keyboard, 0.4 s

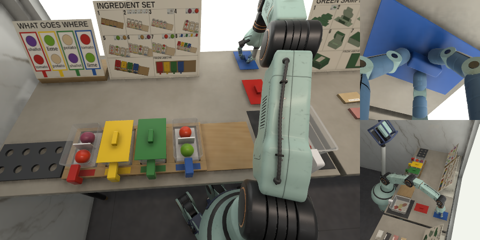R 338 511 699, 2 100 6, -6 -6 100, 26, tips 0 -22 147, 17 10 147, -18 10 147. Base. Head -29 57. Camera 528, 0 84 54, 100 0 0

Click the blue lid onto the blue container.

> x13 thumb 0 5 -1 index -9 -5 -3 middle 9 -5 -3
